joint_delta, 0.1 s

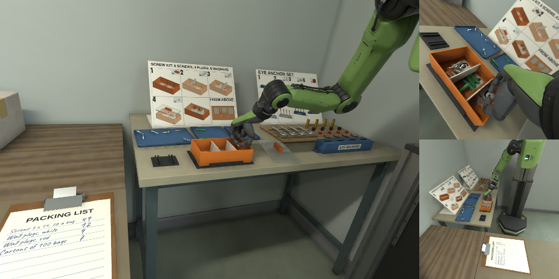R joints -20 32 121 -85 75, 346 -349 842, 0 10 -100, 53 -85 -8, 4, tips 17 32 107, 18 58 108, 7 45 63, -10 44 56. Torso joints 773. Base. Camera 608 359 1156, -20 -91 -37, -98 17 11

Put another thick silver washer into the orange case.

R503496492501501496t500505497i500495498m500500500r500500500 B500500500
